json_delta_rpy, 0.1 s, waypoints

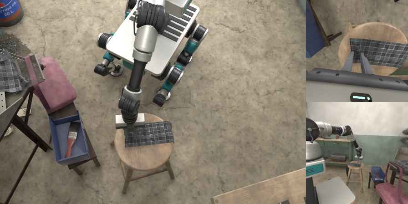R 654 216 144, 18 11 -98, -56 83 -1, 26. Camera 1004 436 1525, -37 -14 -92, -48 88 6

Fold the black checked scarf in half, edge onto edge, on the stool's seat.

{"arm": {"position": {"x": -1.5, "y": -0.5, "z": -4.9}, "rotation": {"roll": -0.2, "pitch": 0.4, "yaw": 0.2}, "grip": 0.09}}
